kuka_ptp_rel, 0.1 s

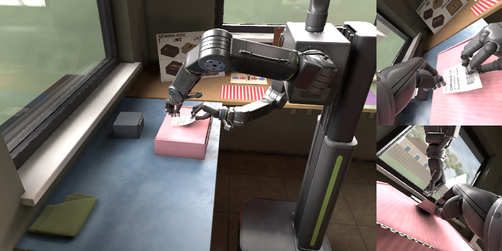R joints 3 12 -54 107 101 59 -94, 474 -8 112, 83 -1 -56, 55 -9 83, 0, tips 12 33 104, 18 40 104, 3 42 102, -10 42 101, -23 41 91. L joints 110 17 -143 93 -33 7 143, 539 17 129, 1 -5 -100, -47 88 -5, 0, tips 11 -56 95, 17 -34 102, 3 -39 102, -10 -42 102, -23 -44 91. Torso joints 728. Base. Camera 295 1093 753, 15 -84 -52, -98 -17 -1

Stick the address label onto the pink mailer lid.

R: PTP_REL {A1 -0.27, A2 -0.08, A3 0.13, A4 0.15, A5 0.66, A6 -0.01, A7 -0.24}
L: PTP_REL {A1 -0.54, A2 -0.95, A3 -0.14, A4 -0.53, A5 0.32, A6 -0.53, A7 0.11}
